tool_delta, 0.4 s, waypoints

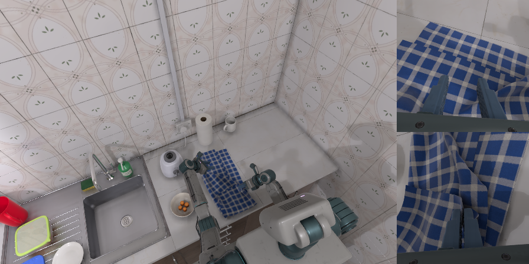R 158 1329 630, -65 75 10, 66 50 56, 3. L -22 1297 770, 67 64 39, 56 -8 -83, 37. Camera 2236, -6 77 63, 100 8 0

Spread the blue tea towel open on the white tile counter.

R500500500500500500499 L509464567500499511500
